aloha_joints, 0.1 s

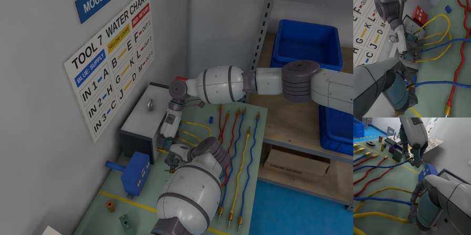R joints 74 24 -88 47 121 -66 -88, 767 -112 42, -4 4 -100, -13 99 4, 0, tips 23 42 133, 30 70 136, 9 56 79. L joints 70 29 -90 105 19 -81 51, 656 23 105, 18 41 -89, -92 40 0, 1, tips 26 -42 133, 29 -71 135, 9 -56 78. Torso joints 569. Base. Camera 317 416 961, 43 -53 -73, -78 -62 0
[1.216, 0.511, -1.578, 1.829, 0.327, -1.417, 0.888, 0.01, 0.026, -0.042, 0.133, 0.029, -0.071, 0.135, 0.009, -0.056, 0.078, 1.293, 0.420, -1.530, 0.829, 2.116, -1.157, -1.537, 0.00, 0.023, 0.042, 0.133, 0.030, 0.070, 0.136, 0.009, 0.056, 0.079, 0.569, 0.000, 0.000, 0.000]

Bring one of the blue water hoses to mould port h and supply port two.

[1.216, 0.511, -1.578, 1.829, 0.327, -1.417, 0.888, 0.00, 0.028, -0.055, 0.128, 0.030, -0.058, 0.127, 0.009, -0.056, 0.078, 1.291, 0.412, -1.528, 0.812, 2.117, -1.163, -1.546, 0.00, 0.026, 0.056, 0.126, 0.030, 0.056, 0.128, 0.009, 0.056, 0.079, 0.569, 0.000, 0.000, 0.000]
